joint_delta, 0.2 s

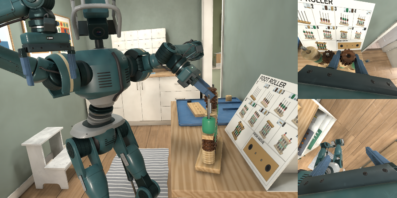R joints 17 119 19 123 -45 102 -141, 259 -326 345, 0 0 -100, 0 -100 0, 110. L joints 101 19 -91 101 -126 99 99, 547 67 245, 69 25 -68, 35 -94 0, 40. Torso joints 408. Base. Camera 841 -560 408, -66 71 -25, 74 67 -7

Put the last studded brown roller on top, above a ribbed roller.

L483500488504485492512490
